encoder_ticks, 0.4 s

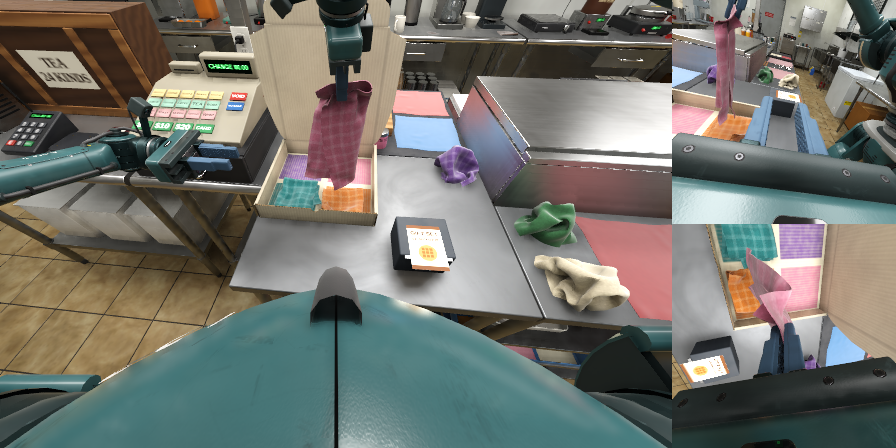R joints 124 4 -116 66 -64 77 -41, 570 -10 312, 30 -2 -95, 95 10 30, 3. L joints 83 62 -102 81 4 76 -108, 467 207 235, -10 -100 0, -100 10 0, 28. Torso joints 435. Base. Head 0 52. Camera 104 0 495, 62 0 -79, 0 -100 0
3463,2095,727,2795,1316,2920,1581,3,2996,2752,893,2975,2091,2914,816,28,435,0,0,2048,2048,2640

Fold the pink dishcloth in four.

3430,2080,707,2709,1291,2903,1599,2,2996,2752,893,2975,2091,2914,816,28,435,0,0,2048,2047,2639
